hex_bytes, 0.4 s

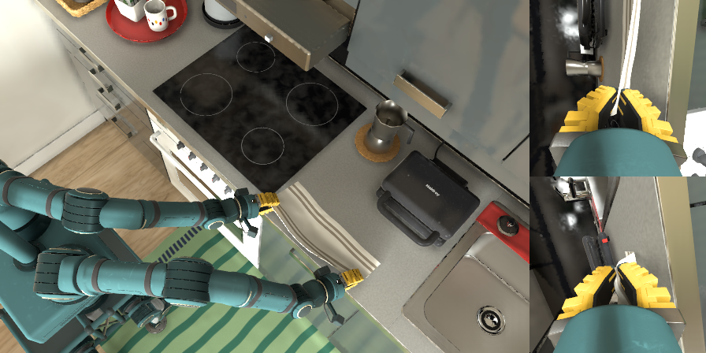R 291 1271 328, 86 31 39, -28 95 -13, 0. L 67 1272 553, 89 32 33, -30 95 -11, 0. Camera 2226, 3 89 45, 100 -3 0

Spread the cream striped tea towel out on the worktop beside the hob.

8AF9D06839016EA7B1FEE8C49D66969036D57A6FFF
